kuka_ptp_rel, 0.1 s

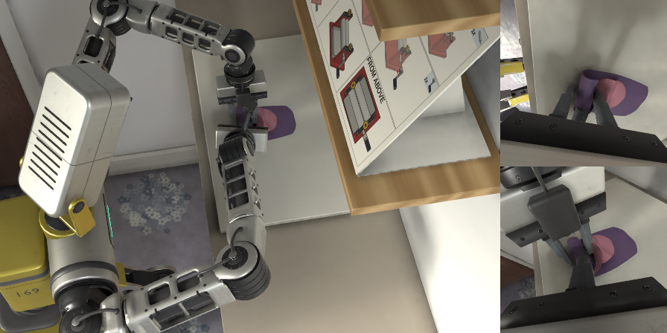R joints 105 1 -101 87 -95 30 -154, 443 231 889, 26 75 -60, 94 -33 0, 0. L joints -48 127 50 97 122 -79 -60, 444 264 876, -2 -17 -98, 100 -7 0, 38. Torso joints 231. Base. Camera 245 -801 2274, 11 55 -83, 97 -23 -3

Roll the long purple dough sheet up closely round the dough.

R: GRIP(0.4)
L: PTP_REL {A1 -0.21, A2 0.11, A3 -0.02, A4 -0.21, A5 -0.02, A6 0.13, A7 -0.14}
L: GRIP(27.6)
